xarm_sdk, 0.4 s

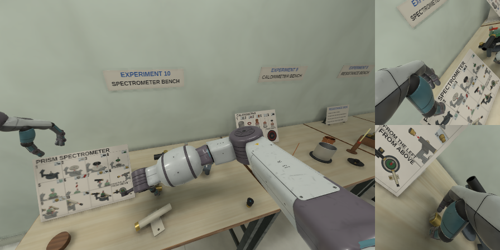R 630 89 886, 1 -27 -96, 100 9 -1, 31, tips 22 23 153, 22 93 155, 9 54 93. L 663 518 1207, 0 0 -100, -94 34 0, 52, tips 21 -22 153, 33 -94 154, 9 -95 154. Base. Head -9 29. Camera 144 -13 1556, 87 -13 -48, -15 -99 0
right.set_servo_cartesian([630.2, 89.3, 885.9, -179.4, 15.9, 95.3])
right.set_gripper_position(220)
right.move_thumb(22.0, 22.6, 152.8)
right.move_index(21.7, 93.2, 154.6)
right.move_middle(8.5, 54.4, 92.8)
left.set_servo_cartesian([662.8, 517.9, 1206.6, 179.9, 0.2, -109.6])
left.set_gripper_position(370)
left.move_thumb(21.4, -21.9, 153.1)
left.move_index(33.3, -93.8, 154.3)
left.move_middle(9.0, -94.5, 154.2)
base.move(0.0, 0.0, 0.0)
head.move(-8.6, 28.8)

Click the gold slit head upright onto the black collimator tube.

right.set_servo_cartesian([629.3, 92.9, 887.0, -179.7, 18.2, 94.9])
right.set_gripper_position(219)
right.move_thumb(21.9, 22.7, 152.8)
right.move_index(21.5, 93.3, 154.5)
right.move_middle(8.4, 54.5, 93.2)
left.set_servo_cartesian([662.6, 517.1, 1207.2, 180.0, 0.2, -109.6])
left.set_gripper_position(375)
left.move_thumb(21.1, -21.3, 152.9)
left.move_middle(9.3, -95.1, 154.4)
base.move(0.1, 0.0, 0.0)
head.move(-8.7, 28.8)
